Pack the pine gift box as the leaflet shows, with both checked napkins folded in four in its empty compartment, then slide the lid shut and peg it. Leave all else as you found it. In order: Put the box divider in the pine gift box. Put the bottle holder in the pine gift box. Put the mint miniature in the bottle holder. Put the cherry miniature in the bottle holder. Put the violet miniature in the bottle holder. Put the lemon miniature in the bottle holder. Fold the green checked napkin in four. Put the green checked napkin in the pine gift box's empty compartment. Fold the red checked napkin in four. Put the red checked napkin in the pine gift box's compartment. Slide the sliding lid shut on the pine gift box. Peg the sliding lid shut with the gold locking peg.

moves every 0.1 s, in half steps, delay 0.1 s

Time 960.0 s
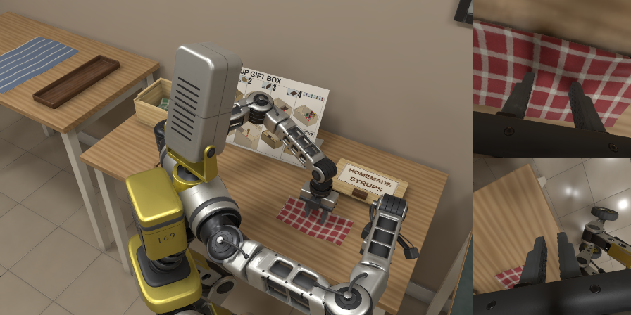C542 R586747422500600500433500426015e550694359 L561783491500600500586501450045e514707541

hold
hold
L499504501500500500493
hold
hold
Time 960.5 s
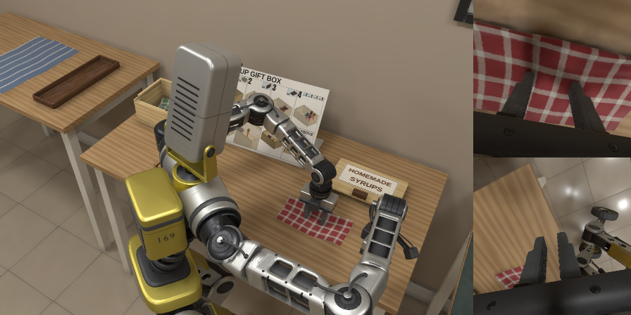C542 R586747422500600500433500426015e550694359 L561784490500600500586500450038e514708541

hold
L500504500500500500495
hold
hold
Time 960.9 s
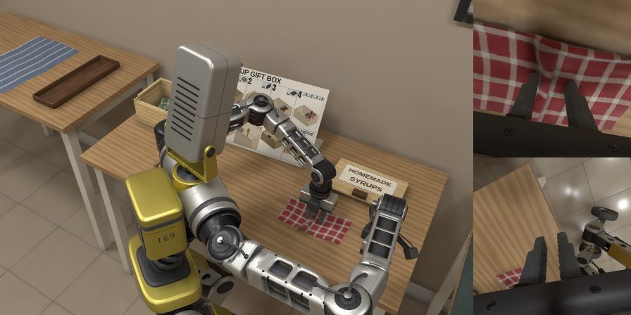C542 R586747422500600500433500426015e550694359 L561784490500600500586500450033e514708541

hold
L500504500500500500494
hold
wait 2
L499504501500500500494
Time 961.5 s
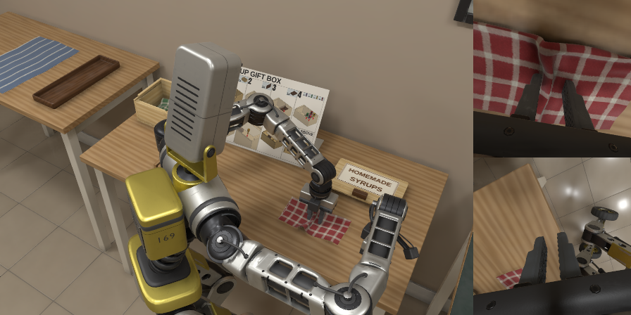C542 R586747422500600500433500426015e550694359 L561784490500600500586500449027e514708541

hold
hold
hold
L500504500500500500495
hold
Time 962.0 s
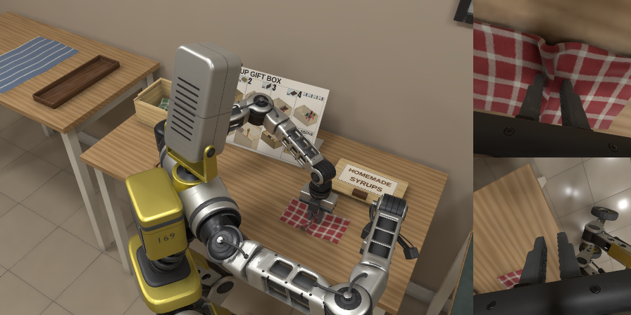C542 R586747422500600500433500426015e550694359 L561784491501600500586500449017e514708541

hold
hold
L499504501500500500492
L499504501500500500492
L500504500500500500495
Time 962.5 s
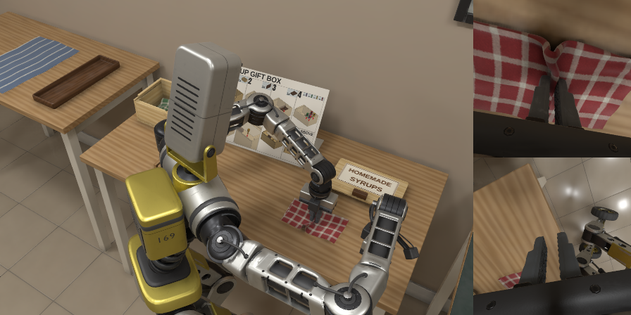C542 R586747422500600500433500426015e550694359 L561784491501600500586500449008e514708541

hold
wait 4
L499490499
L499478499
L500470500
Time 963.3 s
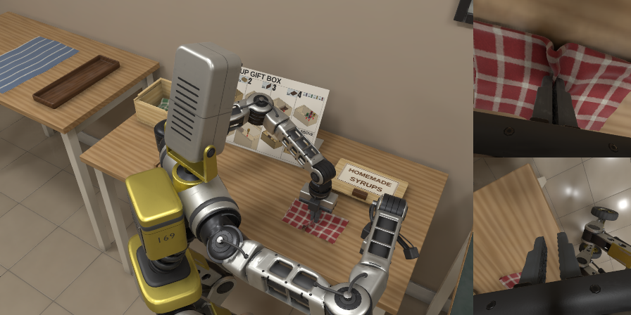C542 R586747422500600500433500426015e550694359 L561784490501600500586500449003e514708541

L499468501
L500468500e497474500
Re499496501 L499472499
L499484499
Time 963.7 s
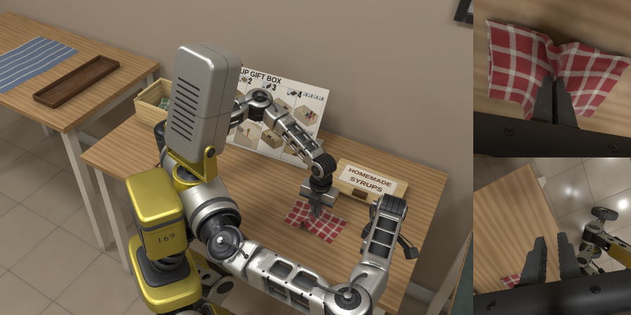C542 R586747422500600500433500426015e550694359 L561777491501600500586499449003e513703542

L500494500
hold
hold
hold
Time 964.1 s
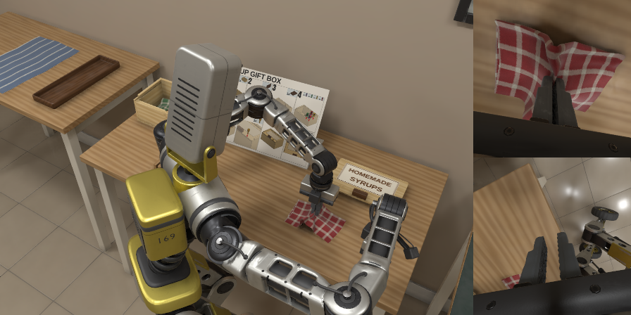C542 R586747422500600500433500426015e550693359 L561775490501600500586500449003e513702542

hold
R489506508513506507507
R477514516525510515514
R473516521531512518500
R471516522531510518506
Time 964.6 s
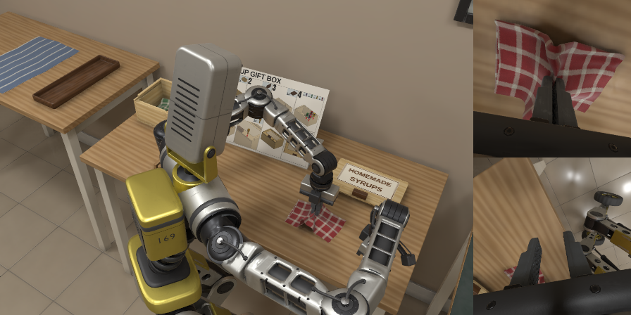C542 R582749424493599512429504429029e549695357 L561775490501600500586500449003e513702542

R471518522529510519500
R473518521529512519507
R473518521531512518500
R473516521531510518507
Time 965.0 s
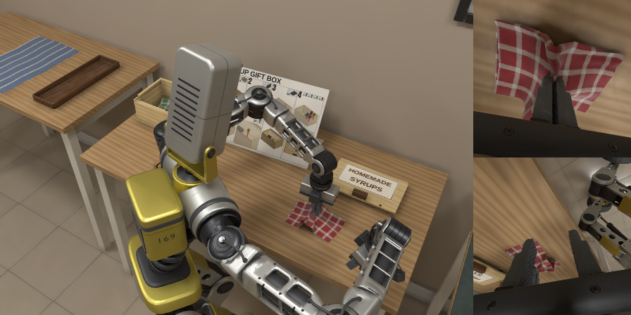C542 R576753429482592535423509437042e545701352 L561775490501600500586500449003e513702542

R473514521529510519500
R474514522529512519507
R473514521531512518500
R474512519529512516507
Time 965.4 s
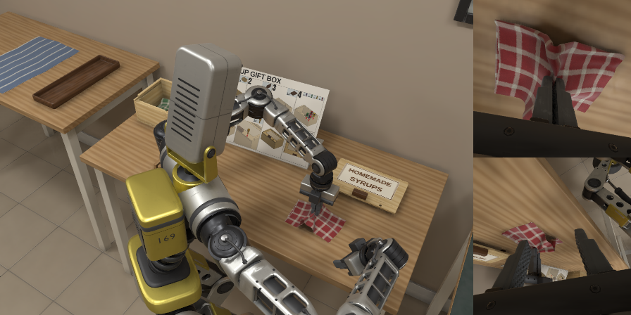C542 R570756434474578556416511446056e541705347 L561775490501600500586500449003e513702542

R476512518529510516500
R476512518531510518506
R476510518529512519500
R476510518529512519507
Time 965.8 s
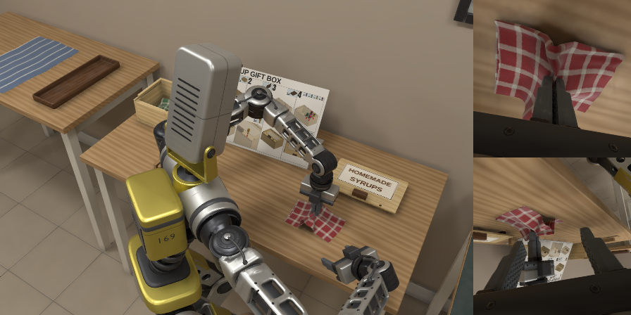C542 R565759438470560574411510456069e536709344 L561775490501600500586500449003e513702542

R476512518531510518500
R477512516531510518507
R476510515529512519500
R476510515529512519507
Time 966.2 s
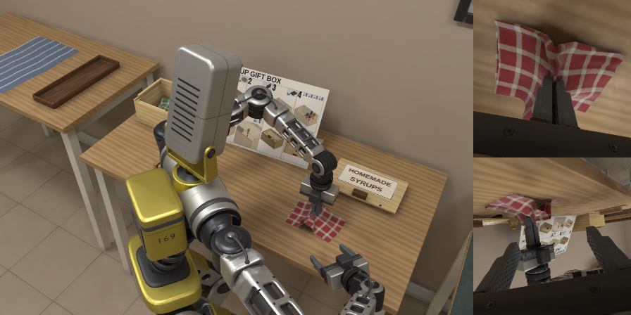C542 R560761442470537588406506465083e534711342 L561775490501600500586500449003e513702542

R476510515529512516500
R480510514527510516500
R489506508518506510500
hold
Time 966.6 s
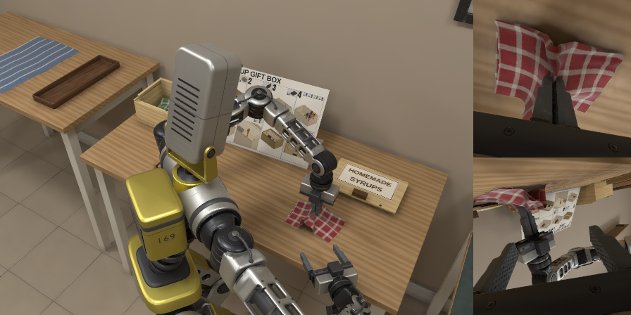C542 R555763444474515595403500474090e535714343 L561775490501600500586500449003e513702542

hold
hold
R501490499 L500488500
R502480496503500500500 L501476499
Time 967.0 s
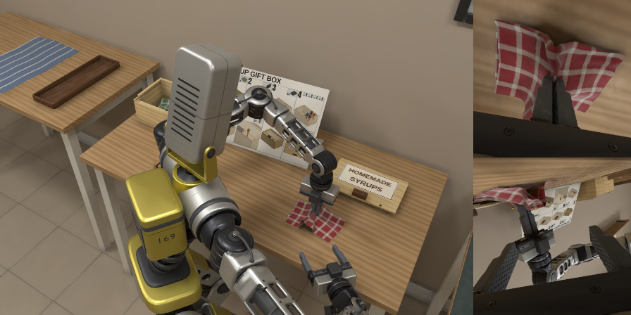C542 R555763445475514596403500474090e535714343 L561775490501600500586500449003e513702542

R503476494504500502500 L501470499
R504478493504500502500 L500472500
R504478493504500502500 L499472501
R502476493504500502500 L497472500
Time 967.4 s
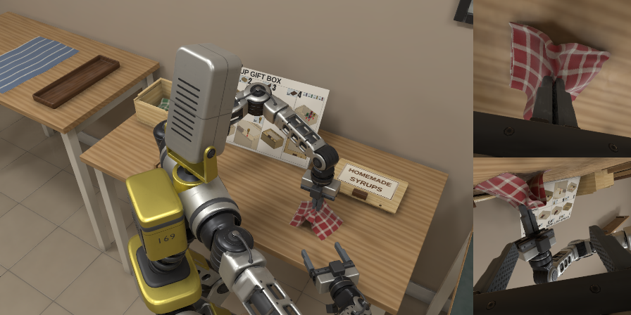C542 R556758443475511596403500474090e533713342 L561769490501600500586500449003e513699542

R502476493504500502500 L500474500
R503476494 L500474500
R504476493504500502500 L500472500
R503476492 L500472500
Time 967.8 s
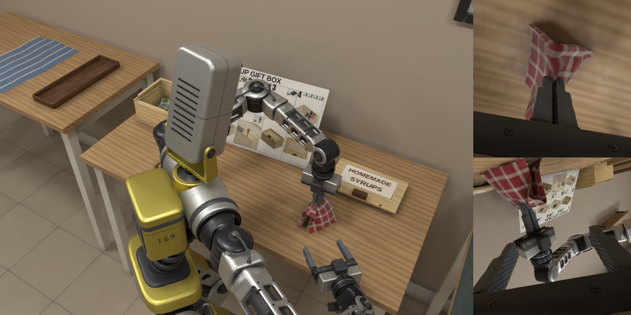C542 R556753442475508596403500474090e531712341 L561763490501600500586500449003e512696542

R504474493504500502500 L500474500
R503474494 L501474499
R503476494504500502500 L501474499
R503476494 L499476499
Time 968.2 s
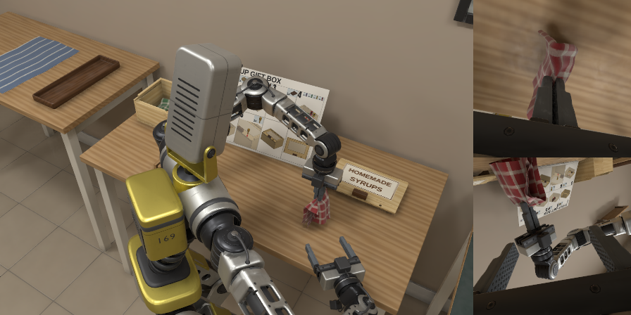C542 R557747440475505597403500475090e528712339 L561757490501600500586499449003e511694542

R503484497503500500500 L500484500
hold
hold
hold
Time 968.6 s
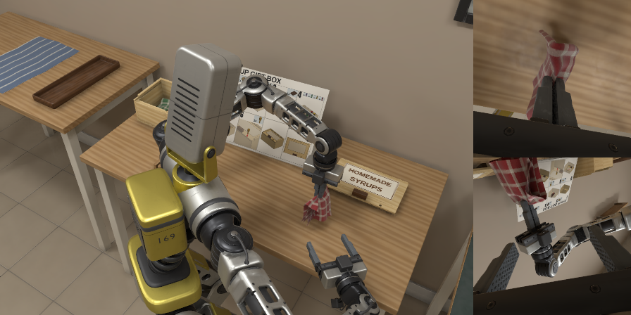C542 R557745440475504597403500475090e527711339 L561754490501600500586500449003e511692542

hold
hold
hold
hold
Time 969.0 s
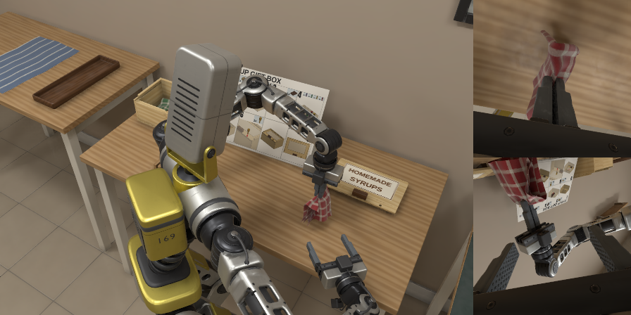C542 R557745440475504597403500475090e527711339 L561754490501600500586500449003e511692542

hold
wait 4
L474488525500494500500
L448478547500488500500
L438472557499486501500e449476563
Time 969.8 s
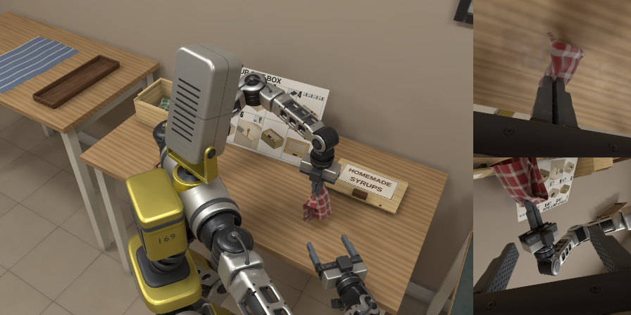C542 R558745440475503597403500475090e527711339 L557752493501600500588499452003e509691545

L438474554500486503500
L438476554501486501500
L435476554501486501500
L434476552500486503500
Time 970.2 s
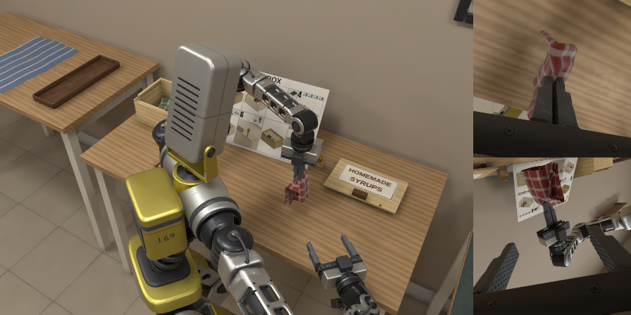C542 R557745440475504597403500475090e528711339 L543747505501600500592499461003e497687558

L432476551499484501500
L430478551500482500500e423490544
L430478551501482501500
L431480549501482501500
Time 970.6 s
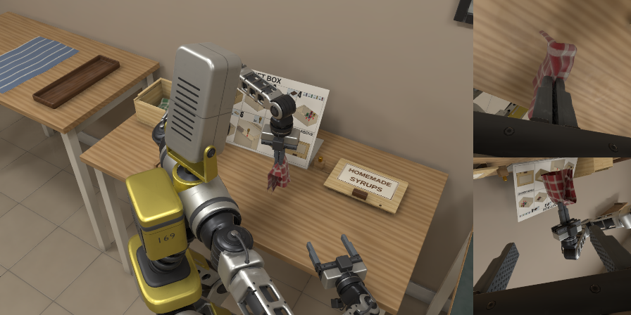C542 R557745440475504597403500474090e528711339 L528742516501600500596499473003e482685569

L432480551501482501500
L432480548500482503500
L434478547499480501500
L434480547500480500500
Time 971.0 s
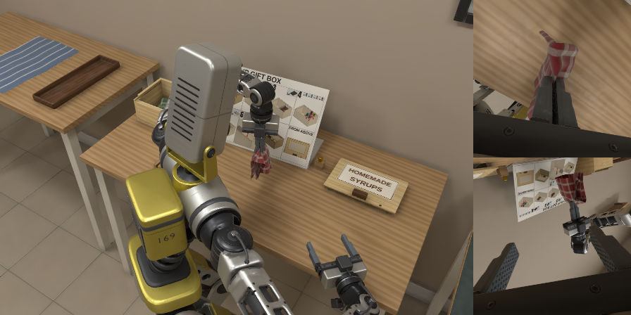C542 R557745440475504597403500475090e528711339 L513737527500600500599500486003e463687576

L432482548501482501500
L434484549501482501500
L435486551501482501500
L434486552501482501500
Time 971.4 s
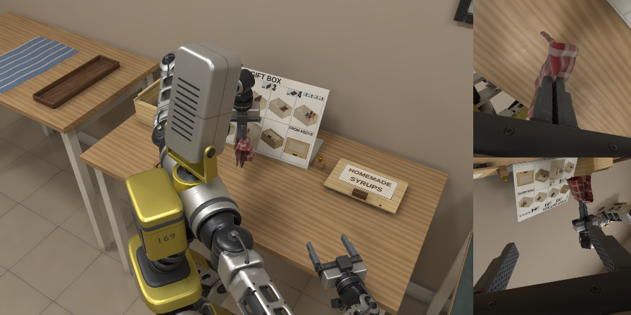C542 R557745440475503597403500475090e528711339 L499733537501600500600499501003e444693579

L432486551499482501500
L431486552499480501500
L435488551501482501500
L457492536501488501500
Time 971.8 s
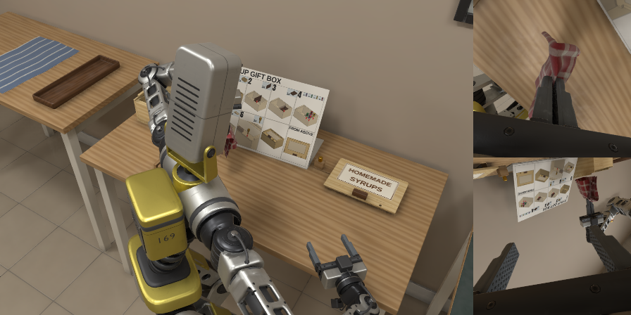C542 R557745440475504597403500475090e528711339 L484731549501600500599499515003e426703577

L480496519501494501500
L491498511501496501500
L491500508500496500500
Re499500499 L489500508e482498493
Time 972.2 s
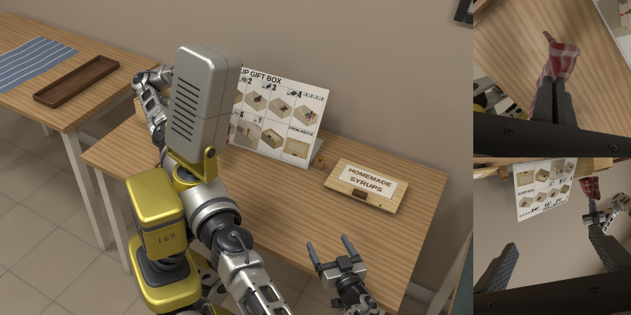C542 R558745440475504597403500475090e528711339 L479730553500600500598500520003e419707575

L489498508500498500500
Re499500499 L487496510501496501500e478486488
L489496508500496500500
L490498510500496500500
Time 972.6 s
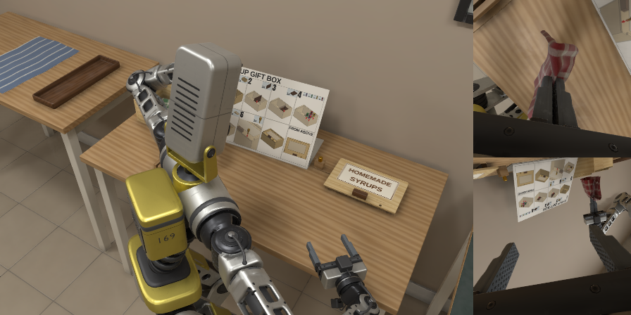C542 R557745440475504597403500475090e527711339 L476729555500600500597500522003e414706573

L490498510500496500500
L489498508
L489498508500496500500
L486498511500494500500
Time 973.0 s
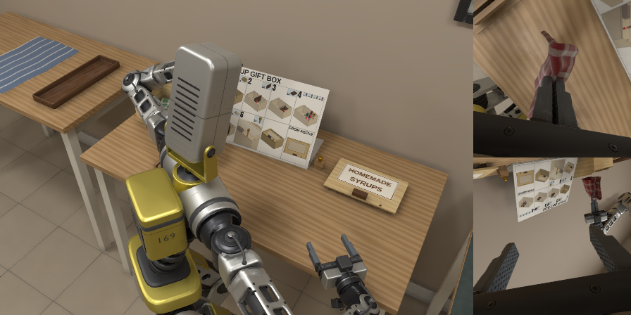C542 R557745440475504597403500475090e527711339 L474729556500600500597500524003e412706572

L467496529500488500500
L447494548500482500500
L437494555500478500500e425482442
L437496555501478501500e429464435
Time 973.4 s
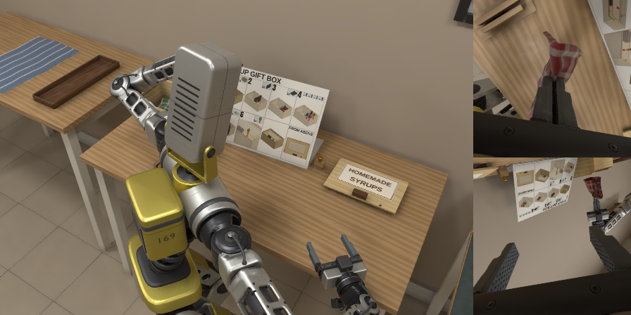C542 R557745440475504597403500475090e528711339 L466728564501600500594500535003e403706566

L437494558501478501500e441456435
L439492561500478500500e453448437
L442494561500476500500e465438437
L442494561503476500500e479440446
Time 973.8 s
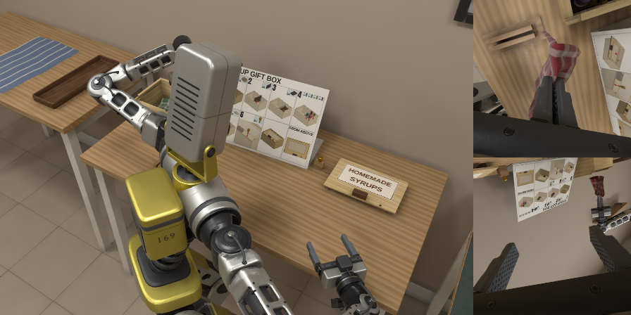C542 R557745440475504597403500475090e528711339 L452727577500600499587500550003e390697552

L442492561503478500500
L441494562501478501500
L441498565500476500500
L442498567500476500500
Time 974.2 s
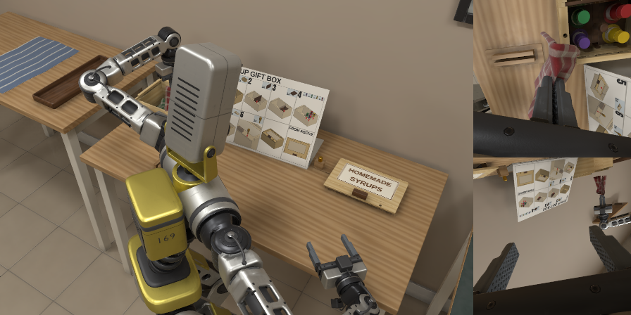C542 R557745440475504597403500475090e527711339 L439725590500600500577500564003e387689544

L443500568501478501500
L448502570501480501500e514474509
L452502571501482501500
L455500571501482501500
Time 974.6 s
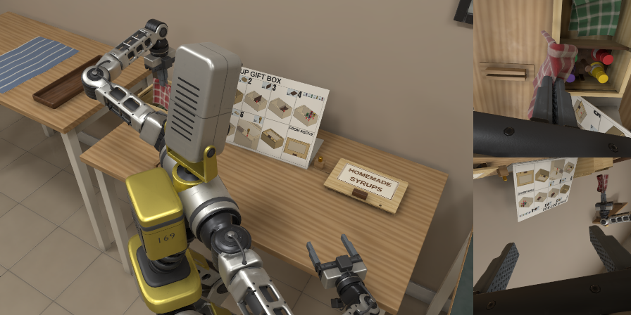C542 R557745440475504597403500475090e528711339 L427725605500600500565500576003e388686545

L462504567500484500500
L466504563500484500500
L473504553503486500500
L479504542503490500500
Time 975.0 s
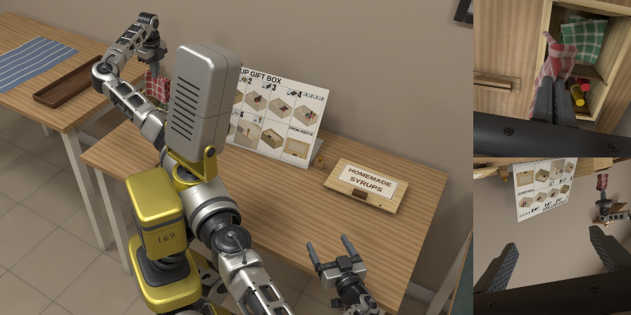C542 R557745440475504597403500475090e528711339 L418726619500600500555500583003e394686552

L484504535500492500500
L488502528500494500500
L495502515
L498500504
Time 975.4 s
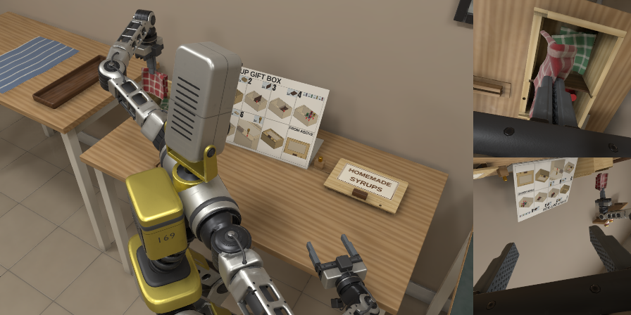C542 R557745440475504597403500475090e528711339 L415726626500600500551500586003e398687557

hold
hold
hold
hold
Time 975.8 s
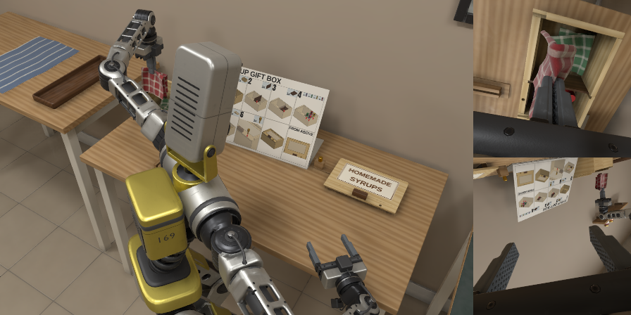C542 R557745440475504597403500475090e528711339 L415726626500600501551499586003e398687557

hold
hold
hold
hold
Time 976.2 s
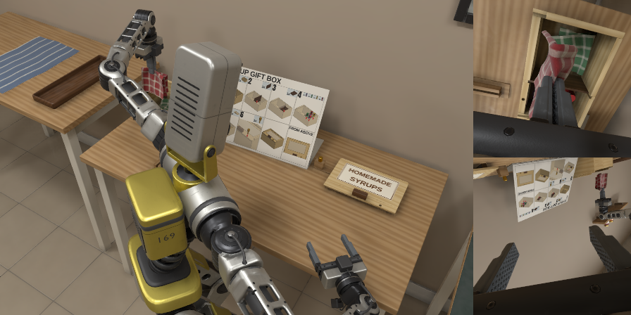C542 R557745440475504597403500475090e528711339 L415726626500600501551499586003e398687557

hold
hold
hold
hold
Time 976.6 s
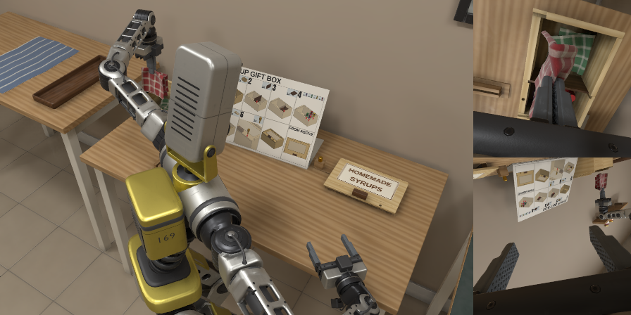C542 R557745440475504597403500475090e528711339 L415726626500600501551499586003e398687557

hold
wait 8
L503512503
L506526503
L506532503
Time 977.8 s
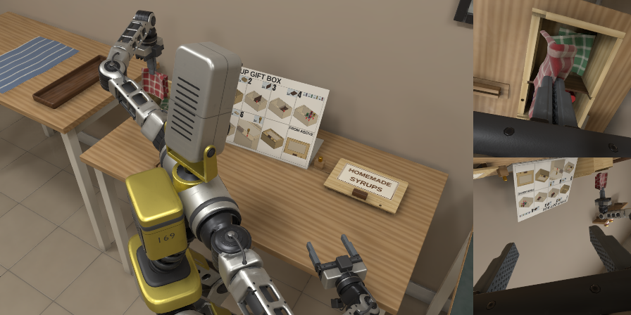C542 R557745440475504597403500475090e528711339 L415728627500600501551499586003e398687558

L501530501
L501530501
L501532501
L499534499
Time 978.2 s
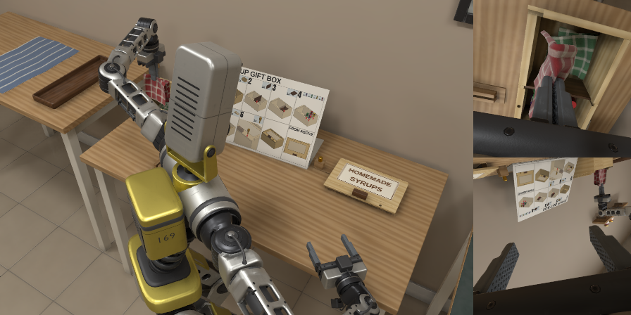C542 R557745440475504597403500475090e528711339 L416735627500600501551499586003e397689558

L496534493
L493534490500498500500
L495534489
L492530489
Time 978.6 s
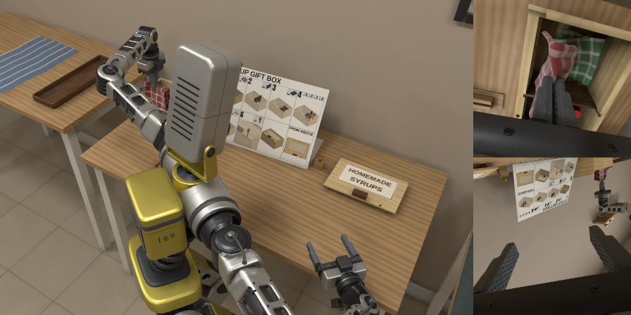C542 R557745440475504597403500475090e528711339 L415743626500600501550499587003e395691556

L490522487
L490520484
L492520486
L492522486
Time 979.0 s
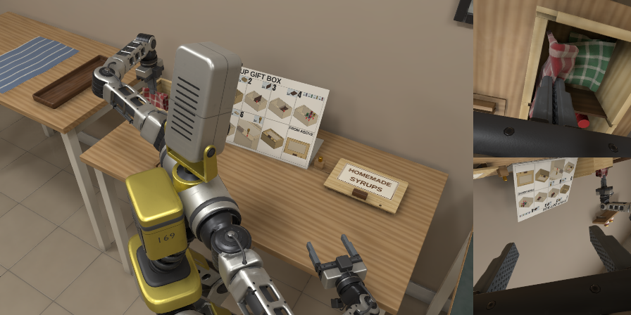C542 R557745440475504597403500475090e528711339 L413748622500600501550499586003e393691553

L493520487
L495512491
hold
hold
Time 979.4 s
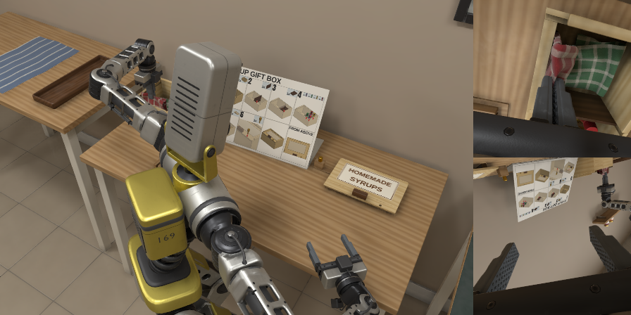C542 R557745440475504597403500475090e528711339 L412752620500600501550499587003e391691551

hold
hold
hold
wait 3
L508492511
